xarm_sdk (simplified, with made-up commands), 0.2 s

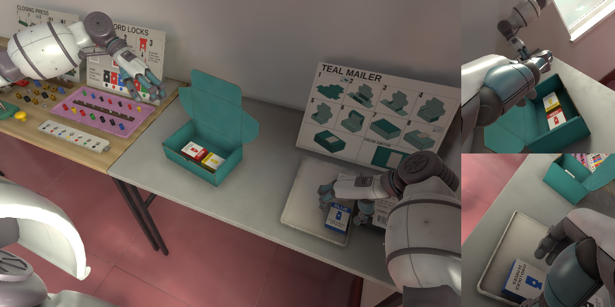R 587 -511 853, 1 -1 -100, 10 100 -1, 68, tips 21 14 153, 30 102 155, 6 102 154. L 656 163 998, -5 -26 -96, 18 95 -27, 0, tips 84 -118 98, 33 -101 130, 6 -105 137. Base. Camera 109 -414 1548, 59 30 -74, 42 -90 -3
right.set_servo_cartesian([587.2, -510.6, 853.3, -179.7, 0.7, 174.5])
right.set_gripper_position(485)
right.move_thumb(21.3, 13.7, 153.4)
right.move_index(29.5, 101.7, 154.9)
right.move_middle(5.7, 102.3, 154.4)
left.set_servo_cartesian([656.2, 162.5, 997.9, -164.5, -0.2, 169.4])
left.set_gripper_position(0)
left.move_thumb(83.6, -117.7, 98.4)
left.move_index(32.7, -100.6, 129.7)
left.move_middle(6.5, -105.2, 137.4)
base.move(0.0, 0.0, 0.0)

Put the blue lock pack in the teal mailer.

right.set_servo_cartesian([586.5, -510.4, 832.0, -179.6, 0.2, 176.8])
right.set_gripper_position(474)
right.move_thumb(21.4, 15.3, 153.4)
right.move_index(29.5, 100.3, 154.9)
right.move_middle(5.7, 100.9, 154.4)
left.set_servo_cartesian([656.0, 162.6, 998.0, -164.5, -0.2, 169.4])
left.move_thumb(83.1, -117.0, 98.4)
left.move_index(33.1, -100.1, 129.1)
left.move_middle(6.4, -105.8, 137.9)
base.move(-0.2, 0.0, 0.0)
